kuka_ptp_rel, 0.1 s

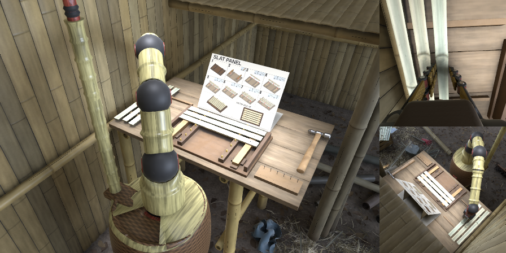R joints -40 22 40 60 0 59 41, 548 440 816, -1 -1 -100, -1 -100 1, 36. Torso joints 69. Base. Camera -522 -485 1713, 66 44 -61, 54 -84 -2

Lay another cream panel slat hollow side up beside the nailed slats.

PTP_REL {A1 -0.03, A2 0.16, A3 -0.07, A4 -0.10, A5 -0.01, A6 0.12, A7 0.04}
GRIP(0.4)
